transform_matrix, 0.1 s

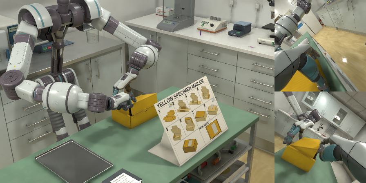R 734 -145 994, -1 47 -88, 4 88 47, 0, tips 44 96 117, 40 136 150, 8 50 80. L 563 -8 946, 10 -2 -99, 15 99 0, 119, tips 22 13 152, 30 -127 154, 5 -129 154. Base. Camera 1962 -1328 1905, -63 65 -42, 72 69 -2
right matrix: -0.999 0.037 -0.008 0.734 0.029 0.880 0.474 -0.145 0.024 0.474 -0.880 0.994; gripper: 0.000; thumb: 0.044 0.096 0.117; index: 0.040 0.136 0.150; middle: 0.008 0.050 0.080
left matrix: -0.984 0.145 0.102 0.563 0.144 0.989 -0.016 -0.008 -0.103 -0.001 -0.995 0.946; gripper: 0.119; thumb: 0.022 0.013 0.152; index: 0.030 -0.127 0.154; middle: 0.005 -0.129 0.154
base: 0.000 0.000 0.000

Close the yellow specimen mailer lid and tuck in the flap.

right matrix: -0.999 0.041 0.015 0.725 0.043 0.882 0.469 -0.145 0.006 0.469 -0.883 0.999; middle: 0.007 0.050 0.080
left matrix: -0.984 0.144 0.102 0.564 0.143 0.990 -0.017 -0.008 -0.104 -0.002 -0.995 0.946; index: 0.030 -0.129 0.154
